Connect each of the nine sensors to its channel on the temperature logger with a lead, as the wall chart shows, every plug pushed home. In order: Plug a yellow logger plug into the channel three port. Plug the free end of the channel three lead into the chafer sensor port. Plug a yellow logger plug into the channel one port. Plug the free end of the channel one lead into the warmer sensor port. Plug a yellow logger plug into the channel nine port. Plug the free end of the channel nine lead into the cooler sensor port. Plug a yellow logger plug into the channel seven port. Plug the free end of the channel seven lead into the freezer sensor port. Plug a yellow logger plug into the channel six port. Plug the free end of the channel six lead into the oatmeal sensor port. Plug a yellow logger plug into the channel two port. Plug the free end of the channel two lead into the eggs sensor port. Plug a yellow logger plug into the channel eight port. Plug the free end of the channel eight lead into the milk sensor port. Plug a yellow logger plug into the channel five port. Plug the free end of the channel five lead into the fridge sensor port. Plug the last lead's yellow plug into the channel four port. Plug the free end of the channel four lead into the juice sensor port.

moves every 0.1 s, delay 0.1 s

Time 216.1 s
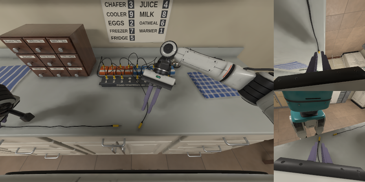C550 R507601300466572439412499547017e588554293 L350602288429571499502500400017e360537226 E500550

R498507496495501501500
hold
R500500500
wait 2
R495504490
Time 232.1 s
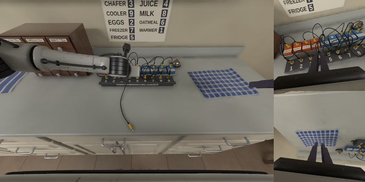C550 R624576320511576564401500516017e633534205 L487594361506570571600500492008e412529297 E500550

hold
hold
hold
hold
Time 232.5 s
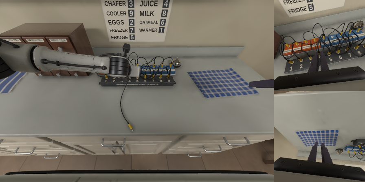C550 R624576320511576564401500516017e633534205 L486594361506570571600500492008e412529297 E500550

hold
hold
L500502499
L500504499
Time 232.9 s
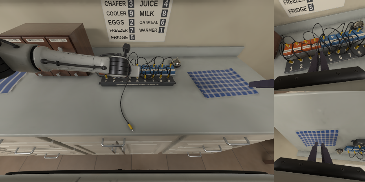C550 R624576320511576564401500516017e633534205 L486594361506570571600500492008e412529297 E500550

L499505499
L499505500
L500505500
L500505500
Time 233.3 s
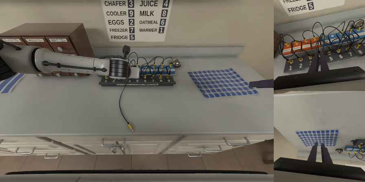C550 R624576320511576564401500516017e633534205 L486596361506570571600500492008e412530297 E500550

hold
hold
hold
L500507500
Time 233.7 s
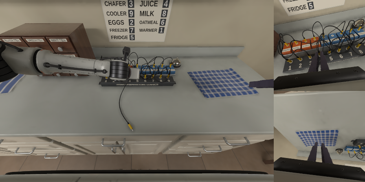C550 R624576320511576564401500516017e633534205 L486597361506570572600500492008e412531297 E500550

L500511500
L500513500
L500514499
L500514499
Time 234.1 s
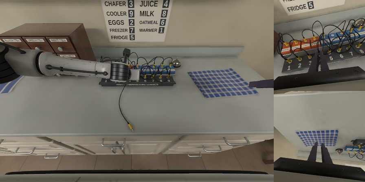C550 R624576321511576564401500516017e633534205 L486599362506569573600500492008e412533298 E500550

hold
hold
hold
hold
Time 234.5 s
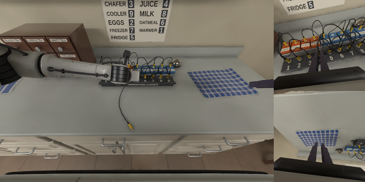C550 R624576321511576564401500516017e633534205 L486600362506568573600500492008e412533298 E500550

L500506499497500500515
L500503499497500500509
L500502499
L500501498
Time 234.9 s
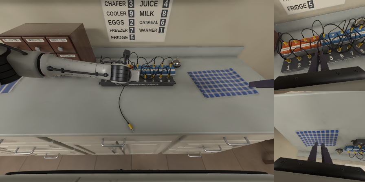C550 R624576320511576563401500516017e633534205 L486599361506569572600500492009e412533297 E500550

L500496493e500494500
Re501498500 L500488487e498489499
L498481480e494486497
L497476474
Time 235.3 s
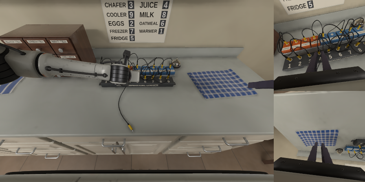C550 R624577320511576564401500516017e633535205 L486598357506570571600500492017e410530297 E500550

L498472469498499500500
L498475466495498499500
L499483470490497497500
L499492477485495496500e497489497
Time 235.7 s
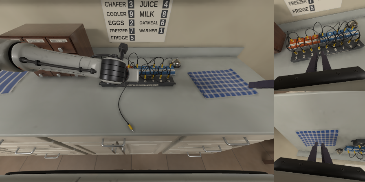C550 R624576320511576564401500516017e633535205 L485586342506575566600497495017e407524295 E500550

L498497480482494496500
L499498480482494496500
L499500480482494495500
L498502481483494495500
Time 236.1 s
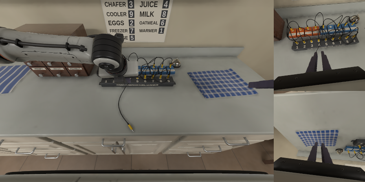C550 R624576320511576564401500516017e633535205 L485585334506588547600491504017e406522294 E500550

L498503481483494495500
L498503481483494496500
L498504481482494496500
L498505481482494495500
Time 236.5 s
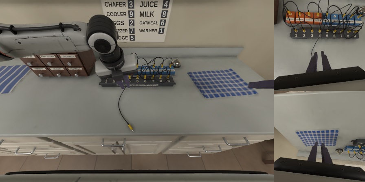C550 R624576320511576564401500516017e633535205 L484586324510597520598487518017e404525293 E500550

L498505481483494495500
L497506481483494496500
L498506481483494496500
L499507481483494495500e495509498
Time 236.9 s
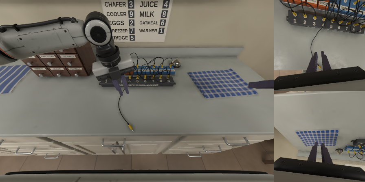C550 R624576320511576564401500516017e633535205 L483589316516599495594486530017e402529293 E500550

L499507482483494495500
L499507482482494495500
L499507483482494495500
L499509483483494496500
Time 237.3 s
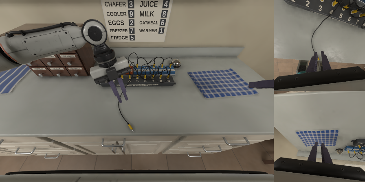C550 R624576320511576564401500516017e633535205 L482591309524594474590488541017e399535292 E500550

L500511483483494496500
L500512483483494495500
L501513486483494495500
L501514488484494495500
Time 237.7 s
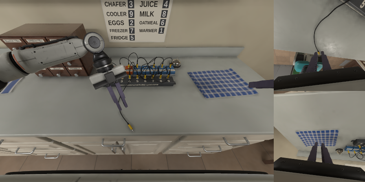C550 R624576320511576564401500516017e633535205 L482596302534582454585494552017e398543290 E500550

L502515491487495496500
L502514495491497498500
L502508497495499499500
hold
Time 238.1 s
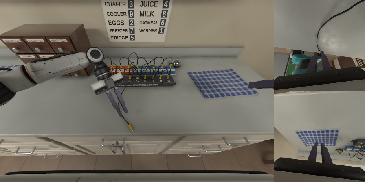C550 R624576320511576563401500516017e633535205 L483602298541571442582500557017e398549289 E500550

hold
hold
hold
L504503494500499500500
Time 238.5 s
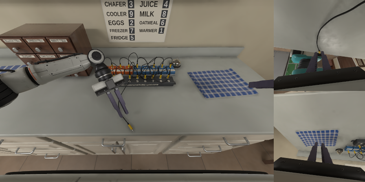C550 R624576320511576564401500516017e633535205 L483602298541571442582500557017e398549289 E500550

L509506487
L511508482500499500500e497500498
L512509481500499500500e498502498
L510511485500499500500
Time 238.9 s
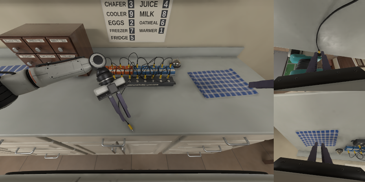C550 R624576320511576564401500516017e633535205 L488605291542571443581500559017e397551289 E500550

L508512489500499500500
L505511494
L502509497
L501506499
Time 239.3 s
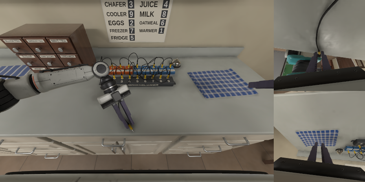C550 R624577320511577563401500516017e633535205 L490610288542571443580500559017e398553288 E500550

hold
hold
L500502500500500500483
hold
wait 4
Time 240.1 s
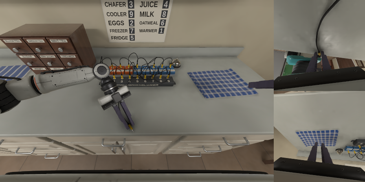C550 R624576320511576564401500516017e633535205 L490610288542570443580500559017e398553288 E500550

hold
hold
hold
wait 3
L500492497502500501500
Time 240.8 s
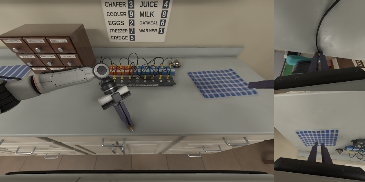C550 R624576320511576564401500516017e633535205 L490610288542570443580500559008e398553288 E500550

L500481494504501501500
L502470495507504501500
L503465499511506502500
L505462509514507502500
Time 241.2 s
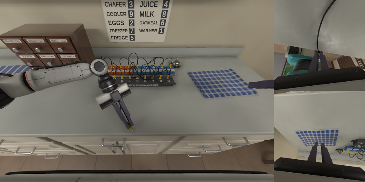C550 R624576320511576564401500516017e633535205 L491599286538578450583495555008e397546289 E500550

L507462519515508502500e515468512
L509467528516508503500e519468513
L509473535517508503500e521471511
L510478538517508502500
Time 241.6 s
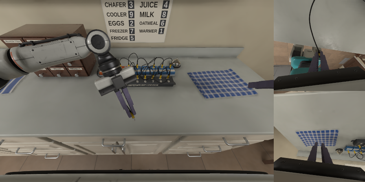C550 R624576320511577563401500516017e633535205 L494584298529589466590487542008e405532294 E500550

L511482539517508502500
L510486540517507502500
L510487540517507503500
L510487540517508503500
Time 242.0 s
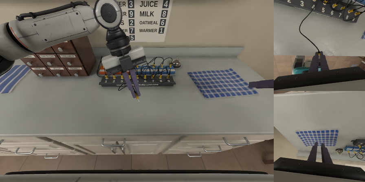C550 R624576320511576564401500516017e633535205 L499577315523596486594481527008e414525297 E500550

L510488540517508502500
L509490541517508502500e514486501
L509491541517508502500
L509491541517507502500
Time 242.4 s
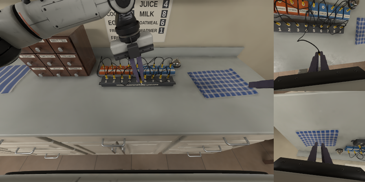C550 R624576320511576564401500516017e633535205 L502572331520598505597480512008e422519298 E500550

L508493540518507502500
L507494540518508502500
L506496540517508502500
L506498541517508502500e507499501
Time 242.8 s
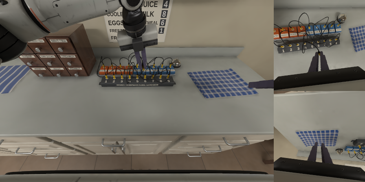C550 R624576320511576563401500516017e633535205 L506569349518594528598483495008e427518299 E500550

L507499540517508503500e506499500
L508498540518507502500e506501501
L508499540518507502500e506505502
L507502540517508502500e504508502
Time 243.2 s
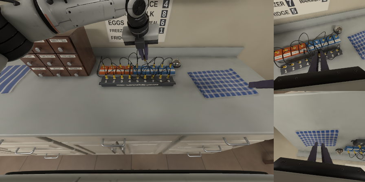C550 R624576320511576564401500516017e633535205 L509568369519584552597491478008e430518300 E500550

L506506539516508502500e503510502
L506517536514507501500
L506528531512505501500
L504535523507503500500
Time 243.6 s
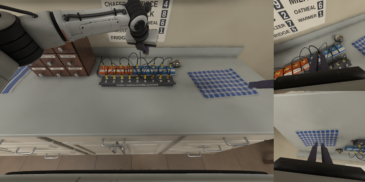C550 R624576320511576564401500516017e633535205 L511573383523573564595499468008e433525301 E500550

L502537515
L500534508
L500529503e504513501
L500521501
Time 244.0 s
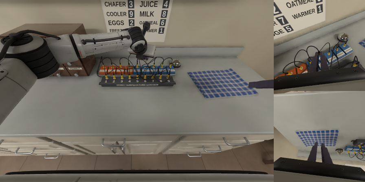C550 R624576320511576564401500516017e633535205 L512590389524570567594500466008e435533302 E500550

L500515500
L499510500
L499506500
L500503500
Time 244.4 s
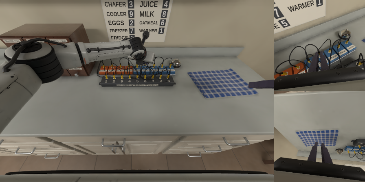C550 R624576320511576564401500516017e633535205 L512594389524570567594500466008e435536302 E500550

L500502500
hold
hold
hold
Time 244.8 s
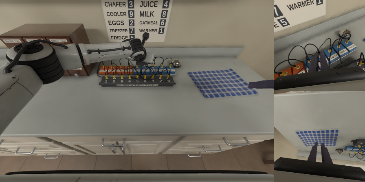C550 R624576320511576564401500516017e633535205 L512595389524571567594500466008e436536302 E500550

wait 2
L500502500
L499504500
L500505501
L500505501
L501505500
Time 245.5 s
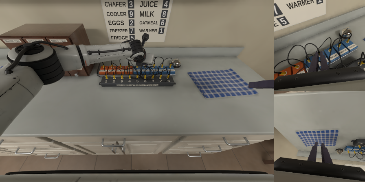C550 R624576320511576564401500516017e633535205 L512596390524571567594500467008e436537302 E500550

L500506500
L500504500
hold
hold
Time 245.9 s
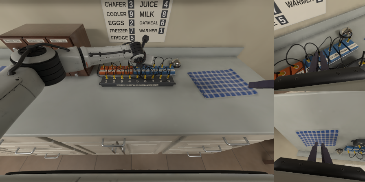C550 R624576320511576564401500516017e633535205 L512598390524570567594500466008e436538302 E500550

L500506500
L500511500
L500514500
L499514500
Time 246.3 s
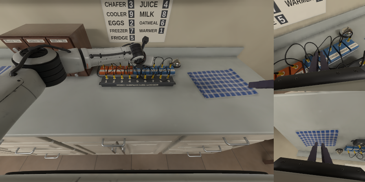C550 R624576321511576564401500516017e633535205 L513599390524569568594500466009e436539302 E500550

L499514499
L499513499
hold
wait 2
L499506500498500501514
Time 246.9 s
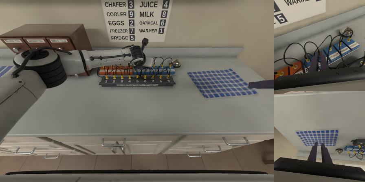C550 R624576321511576564401500516017e633535205 L512600390524569568594500466009e436540302 E500550

L499502500498500501509
hold
L499500499
L497496494e495491500
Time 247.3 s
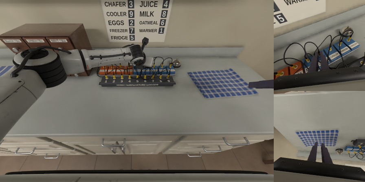C550 R624576320511576564401500516017e633535205 L512600390524570567594500466018e436539301 E500550

L496488489e489486500
L494481482e482486500
L492476476e480485499
L491470472e477480497
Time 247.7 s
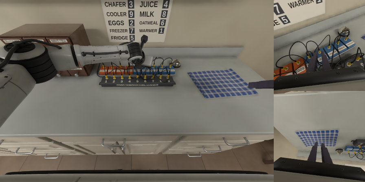C550 R624576320511576564401500516017e633535205 L509591380524570567594500466018e428533301 E500550

L490467468e476477495
L491465465
L493465464
L494464465
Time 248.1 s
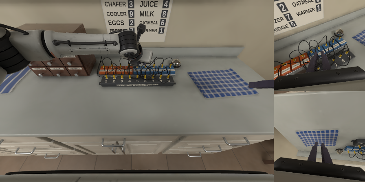C550 R624576320511576564401500516017e633535205 L505576365524570567594500466018e418524298 E500550

L494465465
L494469466e489478492
L495474468
L496483473
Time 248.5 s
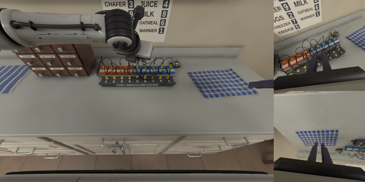C550 R624576320511576564401500516017e633535205 L503563351524570567594500466018e413515295 E500550

L498494478
L500504488
L501509497
L501508500
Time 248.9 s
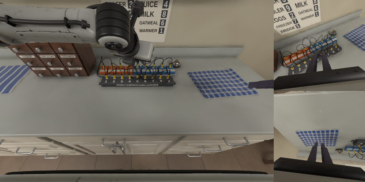C550 R624576320511576563401500516017e633535205 L503565347524570567594500466018e412515295 E500550

hold
hold
hold
hold
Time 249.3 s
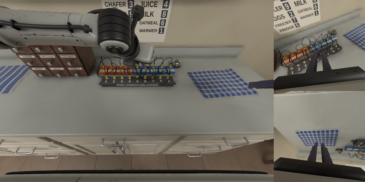C550 R624576320511576564401500516017e633535205 L503565347524570567594500466018e412515295 E500550

hold
hold
hold
hold
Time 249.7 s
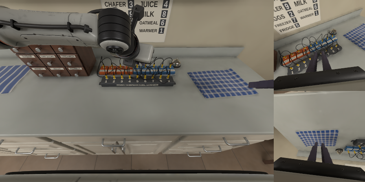C550 R624576320511576564401500516017e633535205 L503565347524570567594500466018e412515295 E500550

done
